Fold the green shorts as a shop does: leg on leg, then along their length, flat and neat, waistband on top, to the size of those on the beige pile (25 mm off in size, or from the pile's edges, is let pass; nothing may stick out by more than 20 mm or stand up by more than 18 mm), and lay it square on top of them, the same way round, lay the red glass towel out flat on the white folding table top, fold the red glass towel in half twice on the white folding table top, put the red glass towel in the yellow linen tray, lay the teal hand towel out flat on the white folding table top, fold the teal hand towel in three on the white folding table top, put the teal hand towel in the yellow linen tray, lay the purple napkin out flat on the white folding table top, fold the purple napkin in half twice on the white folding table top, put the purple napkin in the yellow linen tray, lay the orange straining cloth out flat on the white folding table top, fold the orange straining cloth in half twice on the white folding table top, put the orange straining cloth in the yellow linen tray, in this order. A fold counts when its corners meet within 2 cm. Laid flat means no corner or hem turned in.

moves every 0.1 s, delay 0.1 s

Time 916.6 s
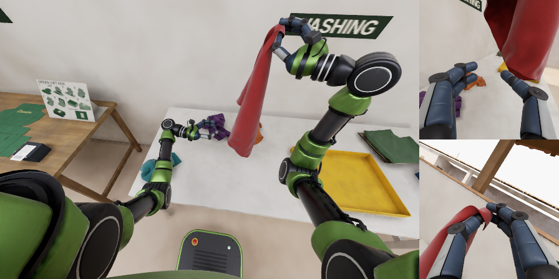C553 R549530369462466586579440512000t500496645i512503647m488504648e578623305 L506642381595501530530500405040t500529645i512472647m488472647e446647294 E508552

R503499498
hold
R500499498 L500499499
hold
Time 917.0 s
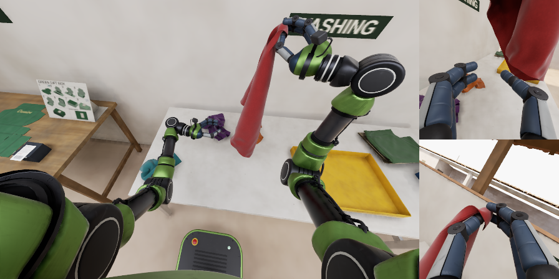C553 R551530369461465585581442513000t500496645i512504647m488504648e579623304 L509643383596500527527500404040t500529645i512472647m488472647e447645297 E508552

hold
hold
hold
hold
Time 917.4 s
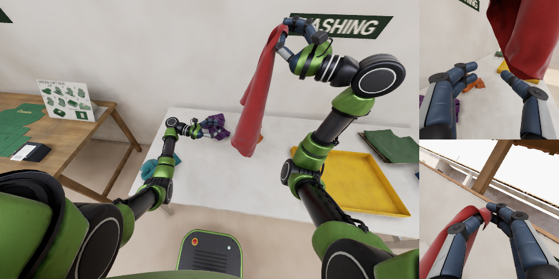C553 R551530369461465585581442513000t500496645i512504647m488504648e580623304 L509643383596500527527500404040t500529645i512472647m488472647e447645297 E508552

hold
hold
hold
hold
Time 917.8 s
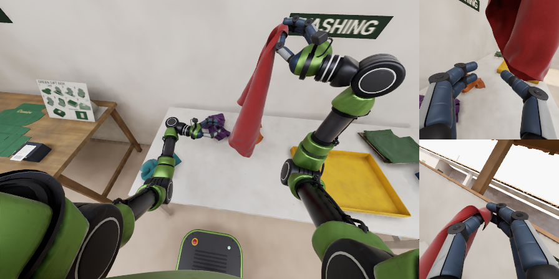C553 R551530369461465585581442513000t500496645i512504647m488504648e580623304 L509643383596500527527500404040t500529645i512472647m488472647e447645297 E508552

hold
hold
hold
hold
